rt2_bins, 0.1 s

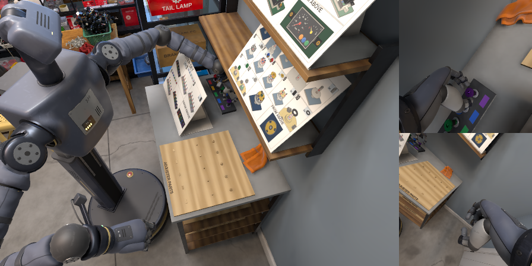R 441 -300 352, 0 0 -100, 76 65 0, 11, tips 17 28 107, 17 66 108, 6 43 74, -10 40 66, -21 39 60. L 516 560 77, -14 -3 -99, -97 -20 15, 29, tips 15 -25 124, 24 -69 125, 6 -69 125, -10 -40 63, -22 -40 56. Base. Camera 661 -401 1082, -19 55 -81, 95 31 -1

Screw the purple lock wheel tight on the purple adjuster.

0 128 128 128 128 128 128 224 128 128 128 128 128 128 128 128 128 128 128 128 128 128 128 128 128 128 128 127 161 178 128 128 128 128 128 128 128 128 128 128 128 128 128 129 129 128 128 128
